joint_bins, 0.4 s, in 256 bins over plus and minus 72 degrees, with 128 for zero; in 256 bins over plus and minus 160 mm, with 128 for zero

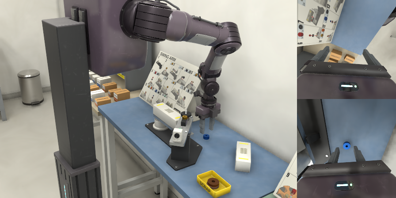R joints 76 6 -127 63 -49 3 -116, 492 -62 49, 0 0 -100, 100 -2 0, 46. L joints 99 76 -122 96 -67 0 -147, 418 447 207, -1 0 -100, -97 -24 1, 110. Torso joints 922. Base. Camera -475 -977 772, 53 75 -40, 82 -58 -1

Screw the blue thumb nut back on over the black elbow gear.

121 123 125 117 132 130 125 106 128 128 128 128 128 128 128 255 128 128 128 128
